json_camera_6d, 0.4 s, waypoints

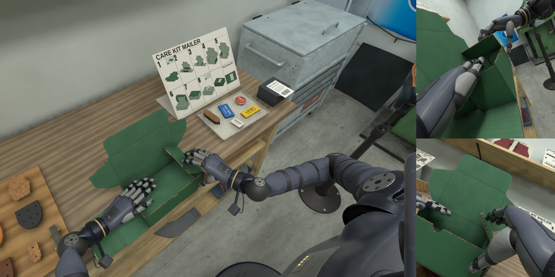R -51 112 760, -73 18 66, -48 -82 -31, 96, tips 15 -10 124, 21 99 126, 4 104 125, -13 105 122, -28 103 103. L -215 240 754, 44 21 87, -44 90 1, 29, tips 53 -105 74, 27 -143 97, 4 -153 102, -17 -145 98, -41 -124 84. Base. Camera 1578, 4 -63 -78
{"right": {"position": [-0.051, 0.112, 0.760], "rotation": [-0.481, 0.542, -0.688, -0.483, -0.820, -0.308], "gripper": 0.096, "thumb": [0.015, -0.010, 0.124], "index": [0.021, 0.099, 0.126], "middle": [0.004, 0.104, 0.125], "ring": [-0.013, 0.105, 0.122], "little": [-0.028, 0.103, 0.103]}, "left": {"position": [-0.215, 0.240, 0.754], "rotation": [0.783, 0.389, -0.485, -0.442, 0.897, 0.006], "gripper": 0.029, "thumb": [0.053, -0.105, 0.074], "index": [0.027, -0.143, 0.097], "middle": [0.004, -0.153, 0.102], "ring": [-0.017, -0.145, 0.098], "little": [-0.041, -0.124, 0.084]}, "base": [0.000, 0.000, 0.000]}

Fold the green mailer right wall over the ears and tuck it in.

{"right": {"position": [-0.069, 0.114, 0.770], "rotation": [-0.368, 0.554, -0.747, -0.694, -0.699, -0.176], "gripper": 0.094, "thumb": [0.015, -0.011, 0.124], "index": [0.022, 0.094, 0.127], "middle": [0.004, 0.104, 0.125], "ring": [-0.013, 0.105, 0.122], "little": [-0.028, 0.104, 0.103]}, "left": {"position": [-0.215, 0.254, 0.769], "rotation": [0.776, 0.340, -0.531, -0.414, 0.910, -0.022], "gripper": 0.031, "thumb": [0.057, -0.102, 0.076], "index": [0.027, -0.143, 0.097], "middle": [0.004, -0.153, 0.102], "ring": [-0.017, -0.145, 0.098], "little": [-0.043, -0.119, 0.089]}, "base": [0.000, 0.000, 0.000]}
